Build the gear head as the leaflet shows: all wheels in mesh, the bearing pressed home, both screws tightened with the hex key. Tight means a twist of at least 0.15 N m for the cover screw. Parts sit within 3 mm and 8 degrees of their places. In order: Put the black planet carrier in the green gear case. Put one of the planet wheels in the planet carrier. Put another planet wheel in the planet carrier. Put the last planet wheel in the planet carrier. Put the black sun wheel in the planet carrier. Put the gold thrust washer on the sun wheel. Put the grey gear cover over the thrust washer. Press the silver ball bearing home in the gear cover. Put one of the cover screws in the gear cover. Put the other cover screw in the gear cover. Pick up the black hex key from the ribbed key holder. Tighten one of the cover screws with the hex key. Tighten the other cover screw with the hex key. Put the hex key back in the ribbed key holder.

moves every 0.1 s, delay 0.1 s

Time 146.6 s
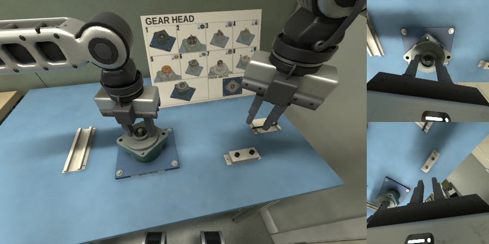C548 R540559301500600500586501448022e609511284 L474576307500600500600500494041e403523295

hold
L500501500500500500514
L500501500500500500511
hold
hold
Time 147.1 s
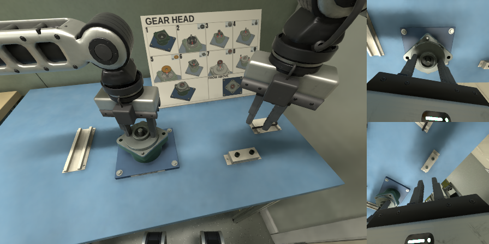C548 R540559301500600500586501448022e609511284 L474576307500600500600500494052e403523295

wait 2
L500496500
L500491500
L499485503
L496481508500500500504
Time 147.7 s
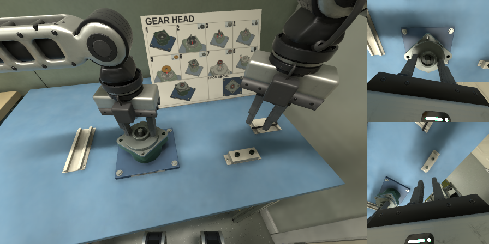C548 R540559301500600500586501448022e609511284 L474573307500600500600500494052e403521295

L490484519
L485490530
L481497539500501500500
L479504544
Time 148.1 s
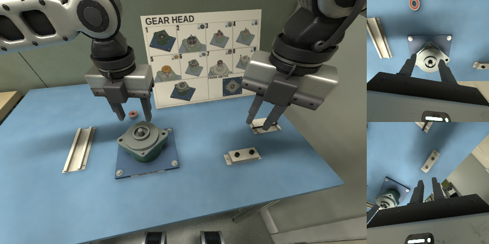C548 R540559301500600500586501448022e609511284 L469567317500600500600500494056e401520293

L479513542e499505500
L481523537500500500503
L484533533
L486538530501501500495
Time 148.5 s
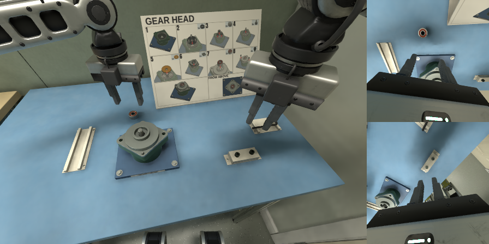C548 R540559301500600500586501448022e609511284 L460575335500600499600500493059e402525294

L489535523
L493527516
L497518508
L499511502
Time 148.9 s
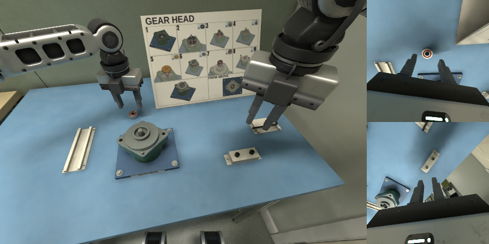C548 R540559301500600500586501448022e609511284 L456588344500600500600500492054e403531295

L500505500
hold
hold
L500504499
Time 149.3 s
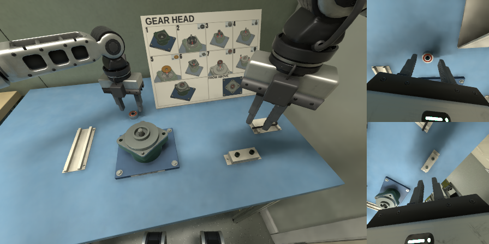C548 R540559301500600500586501448022e609511284 L456590344500600500600500492054e403531295

L499508498
L499510498
L500510498
L500508499
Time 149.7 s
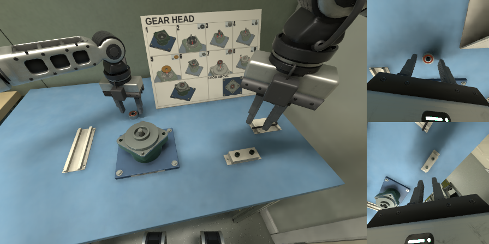C548 R540559301500600500586501448022e609511284 L456594344500600500600500492054e403533295

L499505500
hold
hold
L500500500500500500460
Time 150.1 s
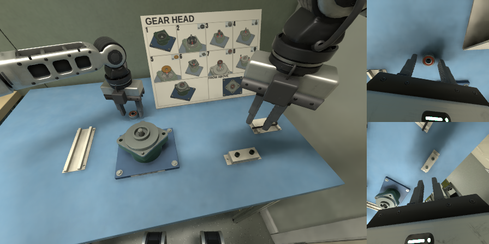C548 R540559301500600500586501448022e609511284 L455596344500600500600500492054e403534295

L500500500500500500460
L500500500500500500460
L500500500500500500490
L500500500500500500490
L500500500500500500490
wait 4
L501496500e501494501
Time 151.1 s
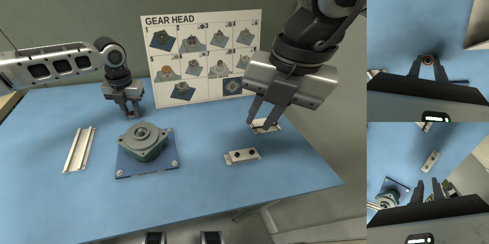C548 R540559301500600500586501448022e609511284 L455596344500600500600500492031e403534295

L502490499
L503482497
L504475493
L507467487
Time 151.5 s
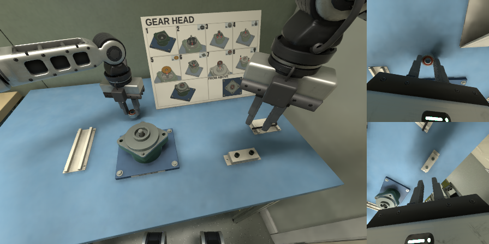C548 R540559301500600500586501448022e609512284 L457589342500600500600500492031e402530295

L511463481
L512463476
L513464472
L516470467e499483497
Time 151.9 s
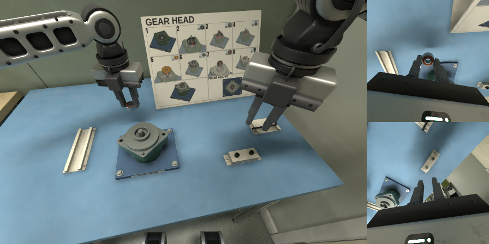C548 R540559301500600500586501448022e609512284 L461574333500600501600500492031e401524293

L518478463
L519487459
L519494458
L516500466
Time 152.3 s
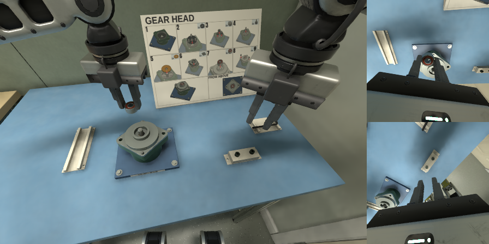C548 R540558301499600500586501448022e609511284 L470565314500600501600500492031e401518293

L513503476
L509505487
L504505495
L501504499
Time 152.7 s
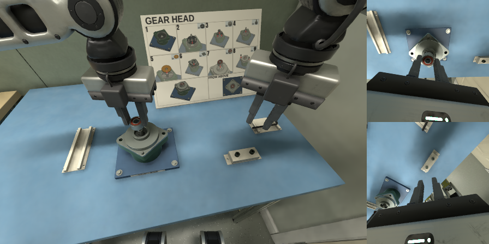C548 R540559301500600500586501448022e609511284 L474566307500600500600500492031e403518294

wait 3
L500500500
hold
hold
L501501500
L501502500
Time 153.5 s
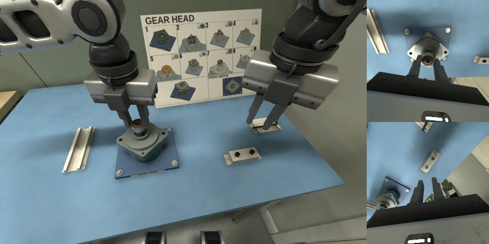C548 R540559301500600500586501448022e609511284 L474568307500600500600500492031e403519294

L501504500
L501505500
L501505499
L500504499
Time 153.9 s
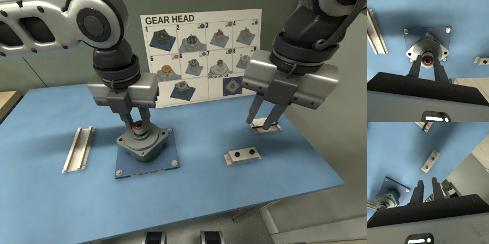C548 R540559301500600500586501448022e609511284 L474570307500600500600500492031e404520295

L500504500
L500504501
L500504501
L500503500
